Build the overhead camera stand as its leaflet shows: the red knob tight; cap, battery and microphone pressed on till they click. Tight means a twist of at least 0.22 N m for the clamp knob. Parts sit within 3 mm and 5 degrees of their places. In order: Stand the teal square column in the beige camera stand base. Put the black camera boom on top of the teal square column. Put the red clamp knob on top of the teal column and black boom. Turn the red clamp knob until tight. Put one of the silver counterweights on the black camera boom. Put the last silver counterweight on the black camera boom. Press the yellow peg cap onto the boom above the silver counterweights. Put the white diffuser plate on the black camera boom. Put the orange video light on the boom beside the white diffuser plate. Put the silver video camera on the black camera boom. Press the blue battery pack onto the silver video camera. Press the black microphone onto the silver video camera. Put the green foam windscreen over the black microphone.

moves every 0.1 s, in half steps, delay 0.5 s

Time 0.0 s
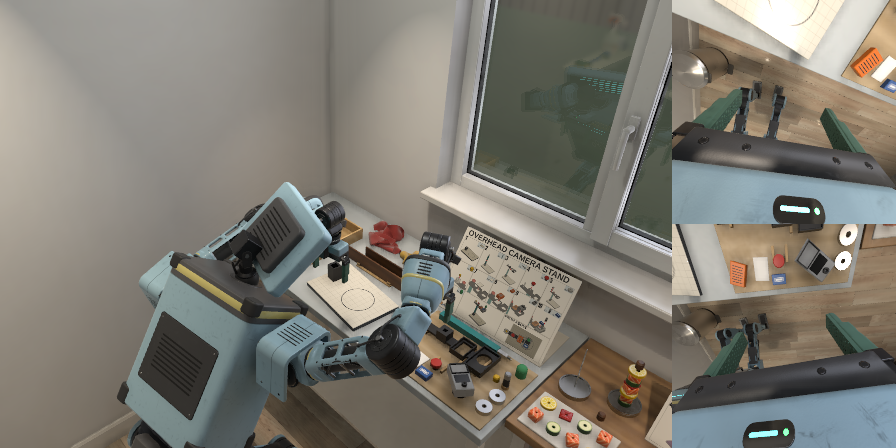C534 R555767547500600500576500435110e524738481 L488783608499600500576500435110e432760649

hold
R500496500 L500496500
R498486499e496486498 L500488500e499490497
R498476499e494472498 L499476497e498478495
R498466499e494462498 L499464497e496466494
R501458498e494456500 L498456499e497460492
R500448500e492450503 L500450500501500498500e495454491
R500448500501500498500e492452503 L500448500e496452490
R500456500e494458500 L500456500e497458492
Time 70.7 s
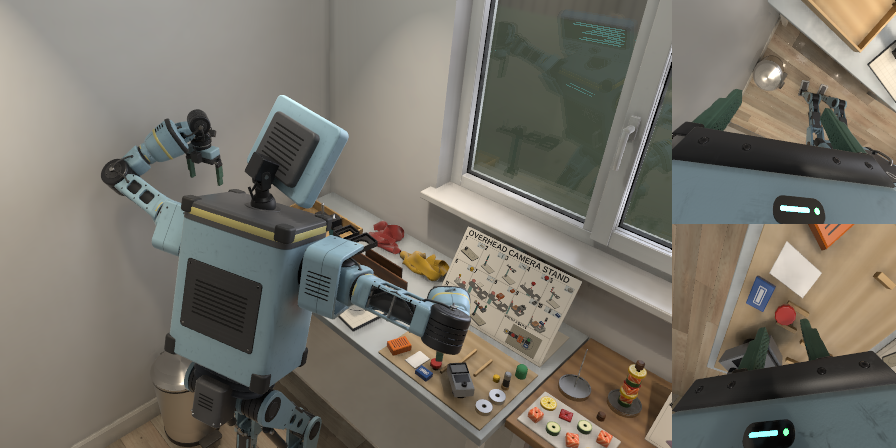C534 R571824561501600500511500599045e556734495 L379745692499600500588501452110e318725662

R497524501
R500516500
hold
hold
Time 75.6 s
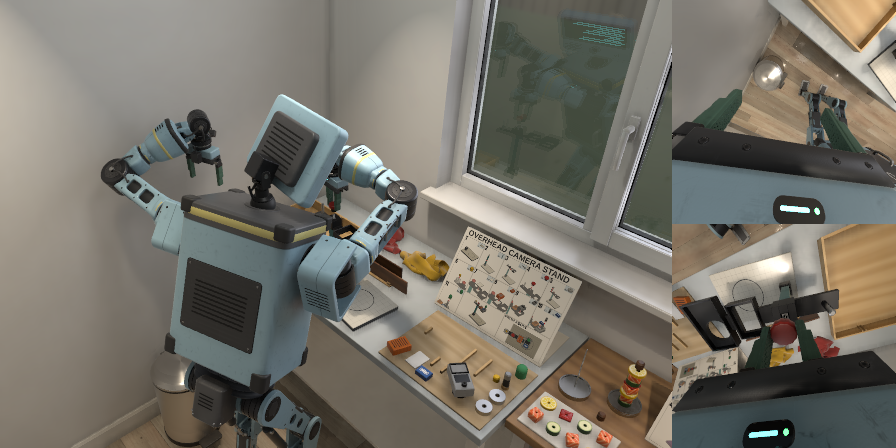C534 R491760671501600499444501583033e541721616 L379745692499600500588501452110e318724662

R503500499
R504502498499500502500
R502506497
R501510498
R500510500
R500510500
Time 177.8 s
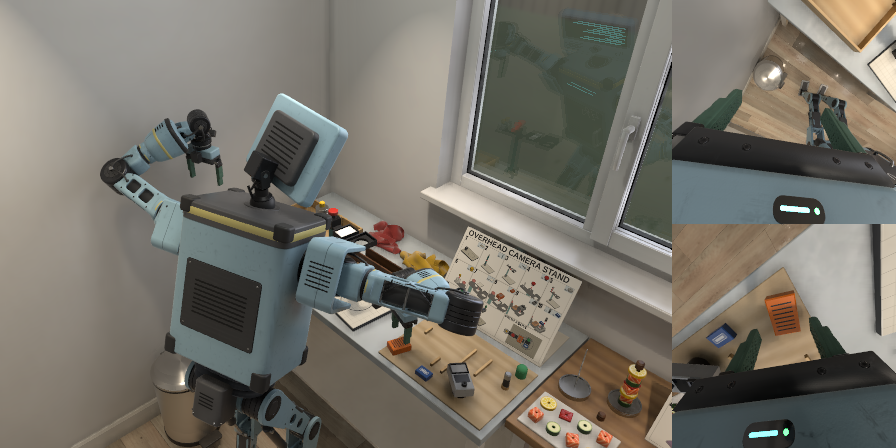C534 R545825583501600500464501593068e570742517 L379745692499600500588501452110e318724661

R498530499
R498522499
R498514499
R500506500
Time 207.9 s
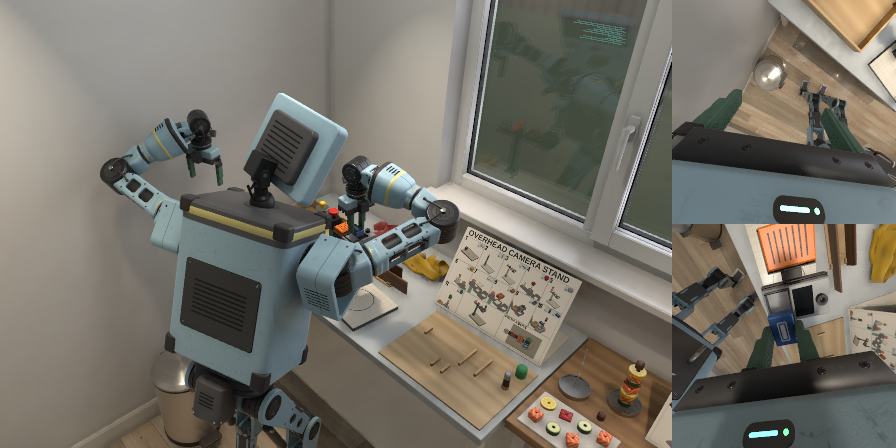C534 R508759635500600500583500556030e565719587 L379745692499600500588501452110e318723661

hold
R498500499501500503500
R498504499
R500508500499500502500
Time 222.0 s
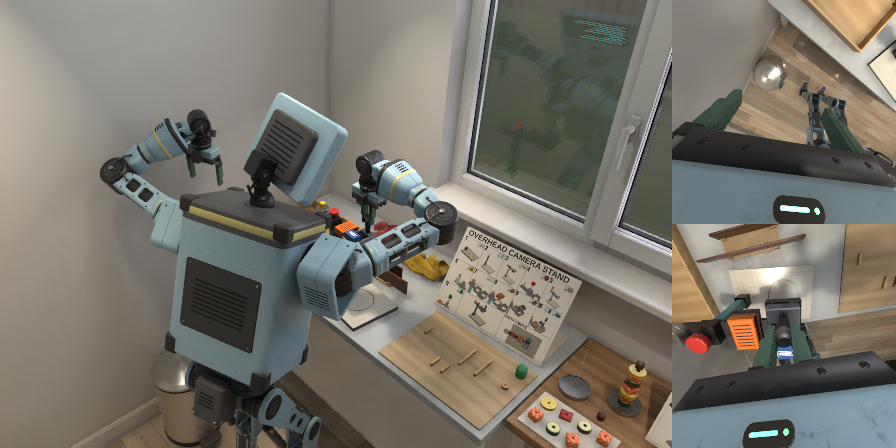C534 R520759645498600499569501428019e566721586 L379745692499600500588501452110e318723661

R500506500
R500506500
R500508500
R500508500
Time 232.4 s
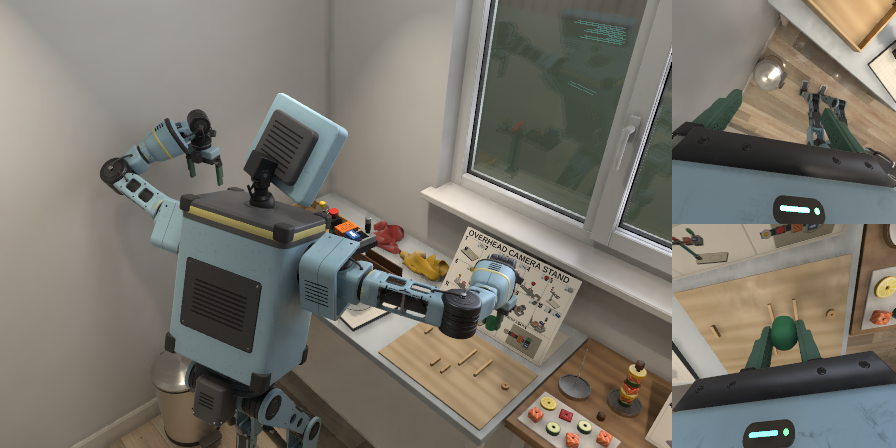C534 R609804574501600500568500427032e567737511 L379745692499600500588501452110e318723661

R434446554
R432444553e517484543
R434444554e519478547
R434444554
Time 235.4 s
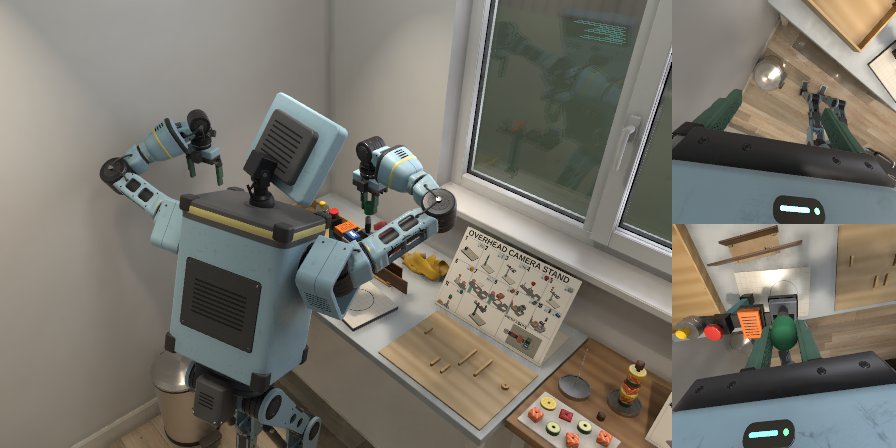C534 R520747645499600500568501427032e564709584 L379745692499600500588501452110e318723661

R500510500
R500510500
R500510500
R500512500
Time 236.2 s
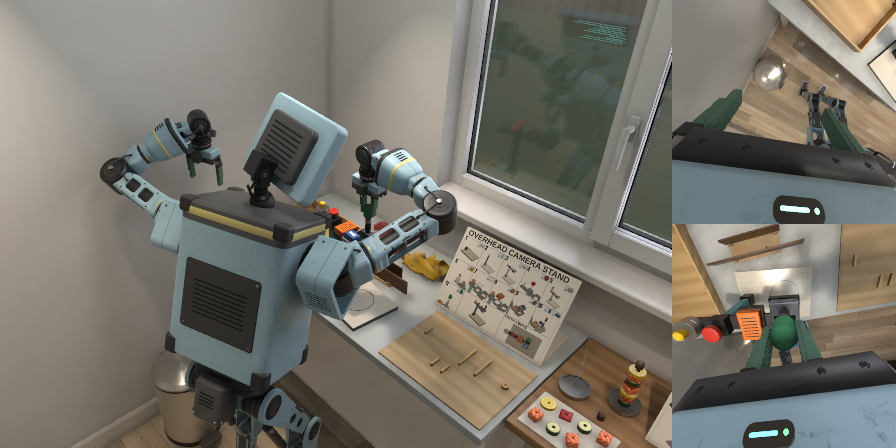C534 R519750645499600501568502427032e564711584 L379745692499600500588501452110e318723661

R500510500
R500512500
R500512500
R500510500
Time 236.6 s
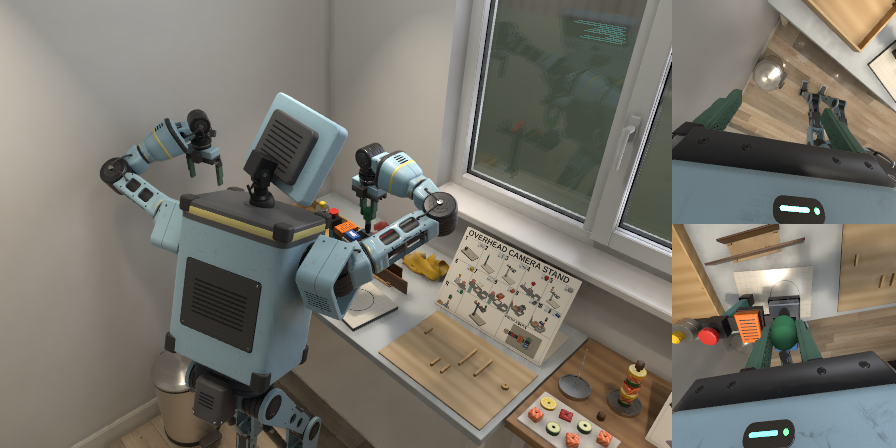C534 R519753645499600501568502427032e565712584 L379745692499600500588501452110e318723661

R500510500
R500508500
R500506500
R500506500
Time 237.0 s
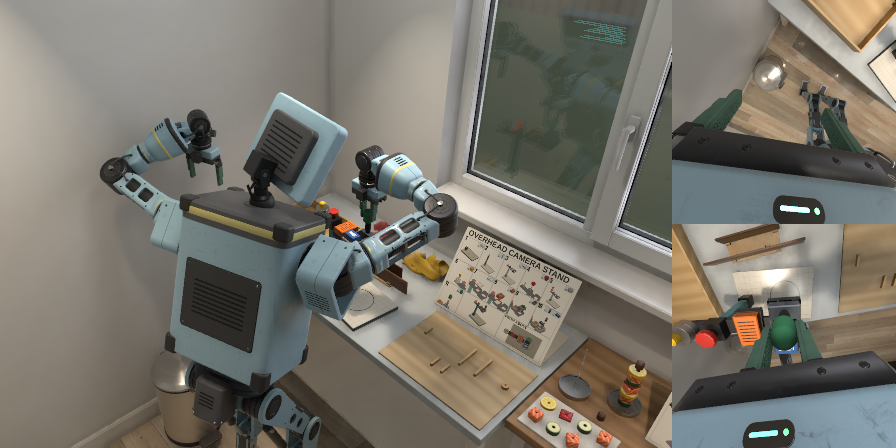C534 R519755645499600501568502427032e565714584 L379745692499600500588501452110e318723661

R500506500
R500506500
R500504500
R500506500
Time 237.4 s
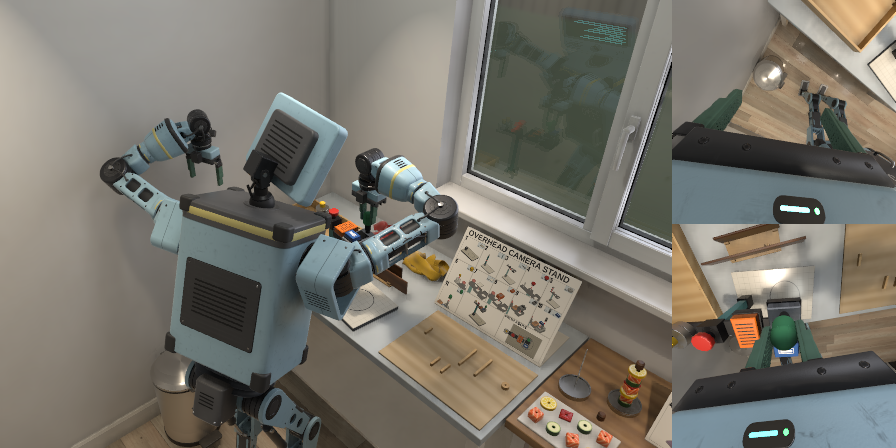C534 R519757645499600501568502427032e565714584 L379745692499600500588501452110e318723661

hold
R500500500
hold
hold
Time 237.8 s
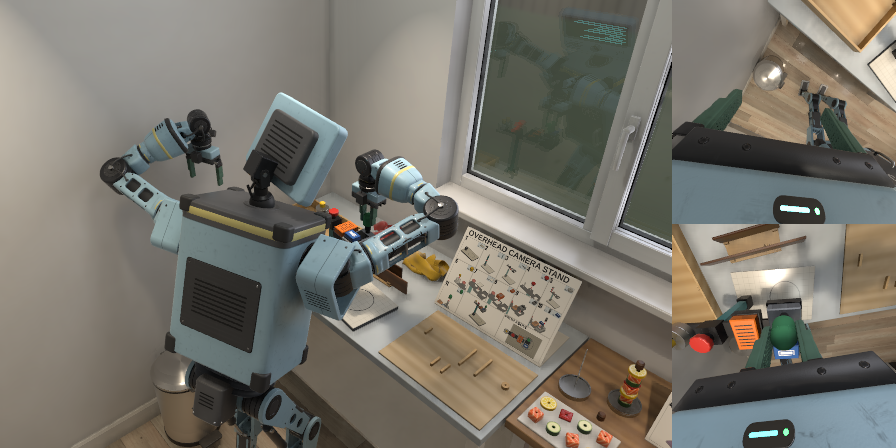C534 R519758645499600501568502427032e565715584 L379745692499600500588501452110e318723661

hold
hold
hold
R500500500500500500514
R500500500500498500513
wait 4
R500486500
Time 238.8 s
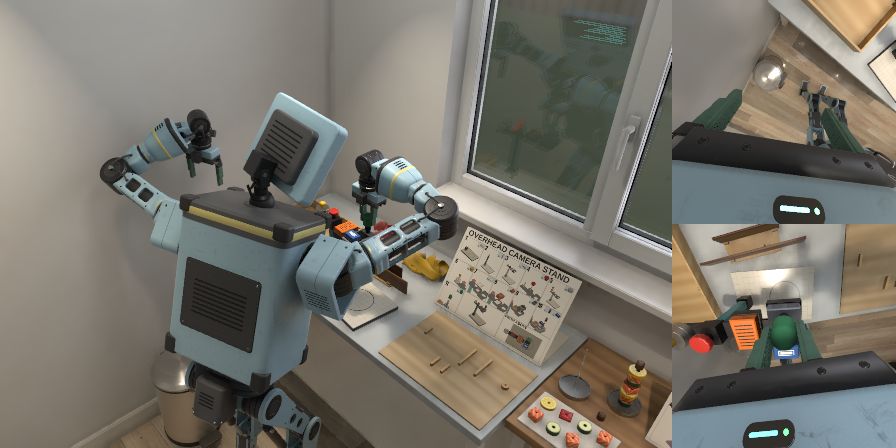C534 R519758645499600501568502427045e566715584 L379745692499600500588501452110e318723661

R500470500
R503448495
R509432487
R523434467500502500500
R535446446
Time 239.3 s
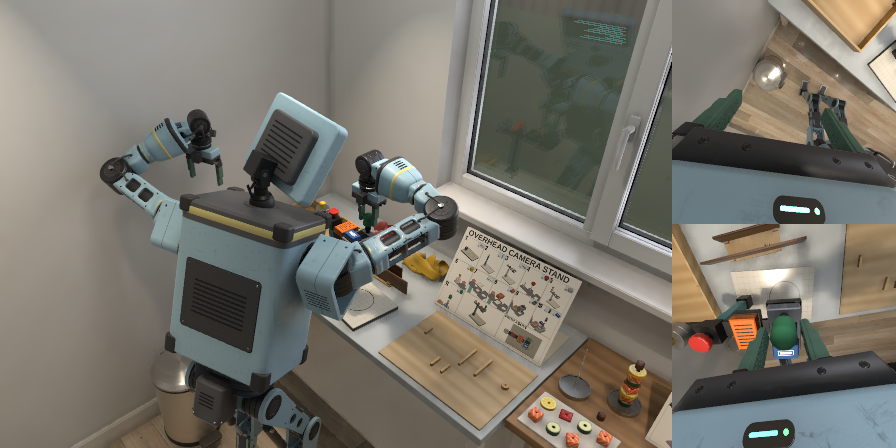C534 R519757645499600501569502428045e565715584 L379745692499600500588501452110e318723661

R546468430
R552488424499500502535e528510420
R551500421e525514413
R551502421498500499500
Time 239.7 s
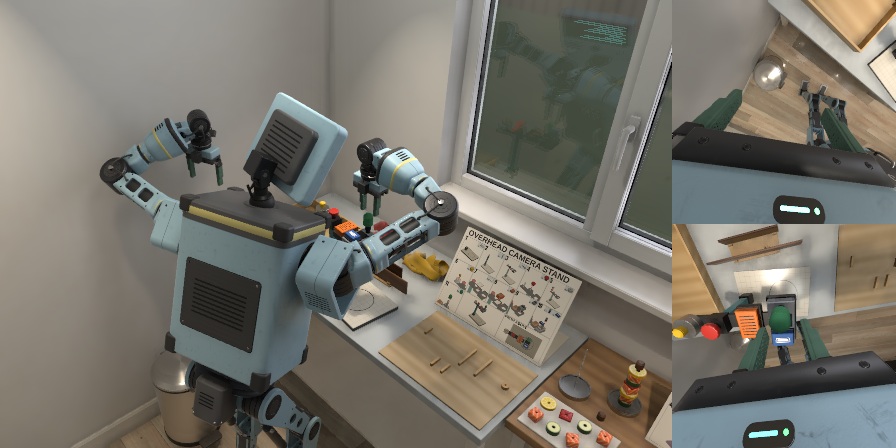C534 R522744641499600501569502427045e565710580 L379745692499600500588501452110e318723661

R549504425
R545500431
R537502443
R531502455
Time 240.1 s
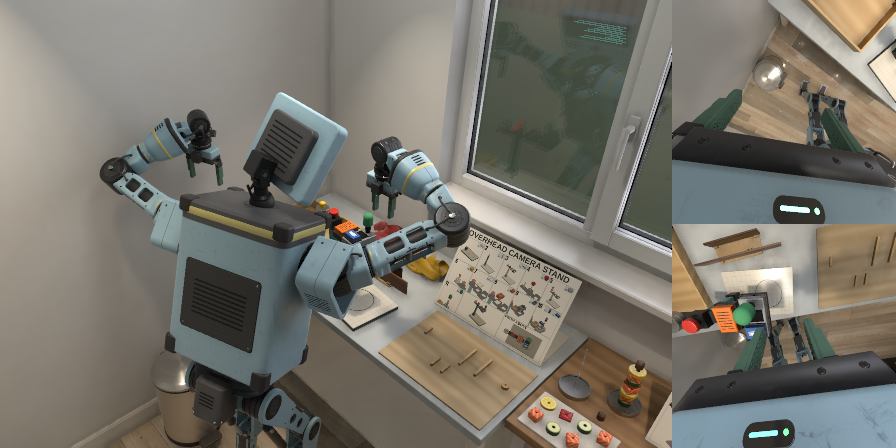C534 R533740625498600502569502427068e571711563 L379745692499600500588501452110e318723661

R521502469
R514500480
R507500490
hold
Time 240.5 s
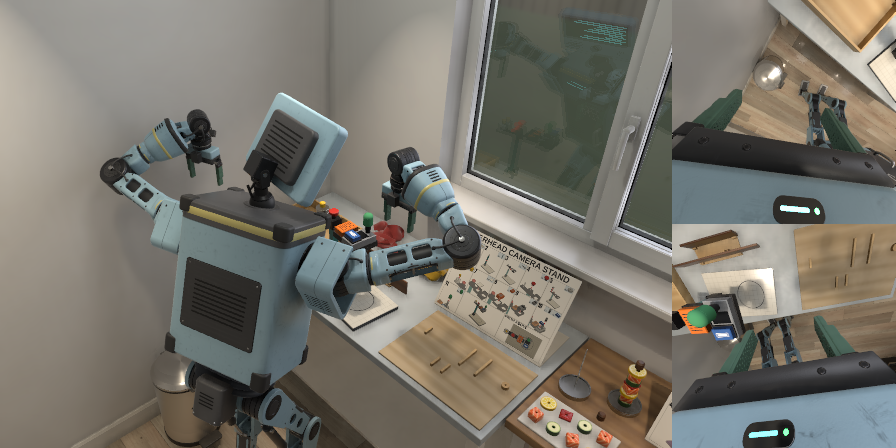C534 R542740610499600501569502427080e574717546 L379745692499600500588501452110e318723661

hold
hold
hold
hold
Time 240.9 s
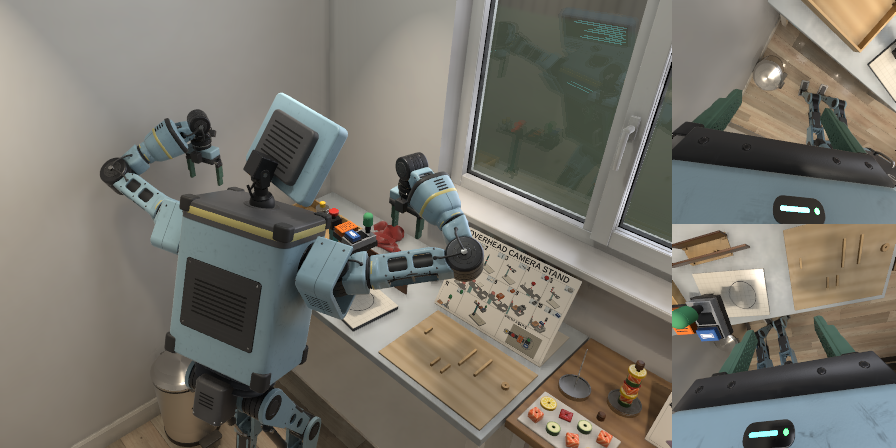C534 R546741605499600501569502427080e574719541 L379745692499600500588501452110e318723661

hold
hold
hold
hold
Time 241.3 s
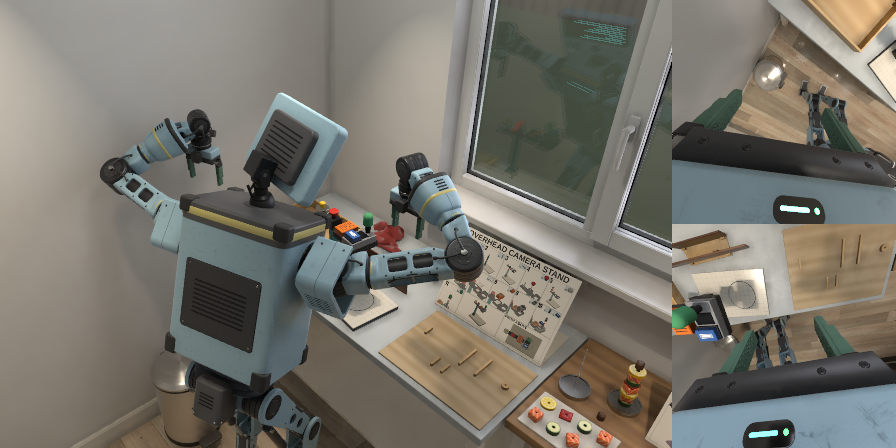C534 R546741605499600501569501427080e574719541 L379745692499600500588501452110e318723661

hold
hold
hold
hold
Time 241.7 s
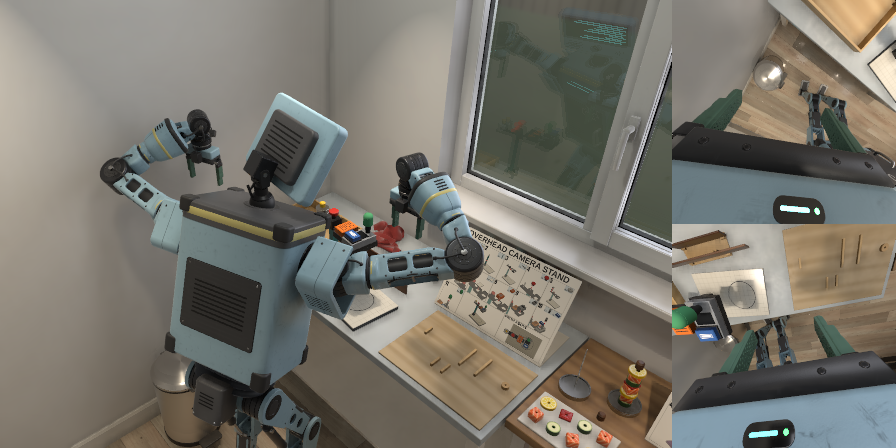C534 R546741605499600501569501427080e574719541 L379745692499600500588501452110e318723661

done
